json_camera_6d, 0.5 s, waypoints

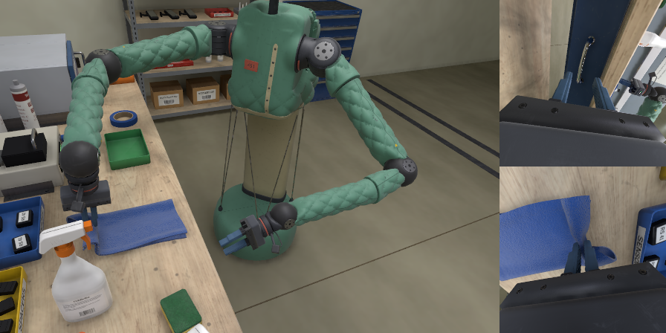R -433 151 916, -15 81 57, -89 14 -43, 8. L -75 250 1046, -88 44 -16, -22 -70 -68, 40. Camera 913, 6 -80 -60
{"right": {"position": [-0.433, 0.151, 0.916], "rotation": [0.423, 0.570, -0.705, -0.895, 0.137, -0.426], "gripper": 0.008}, "left": {"position": [-0.075, 0.250, 1.046], "rotation": [0.409, 0.569, -0.714, -0.223, -0.696, -0.682], "gripper": 0.040}}

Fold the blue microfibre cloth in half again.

{"right": {"position": [-0.349, 0.103, 0.919], "rotation": [0.359, 0.580, -0.731, -0.817, -0.183, -0.546], "gripper": 0.005}, "left": {"position": [-0.075, 0.251, 1.046], "rotation": [0.409, 0.569, -0.714, -0.223, -0.696, -0.682], "gripper": 0.040}}
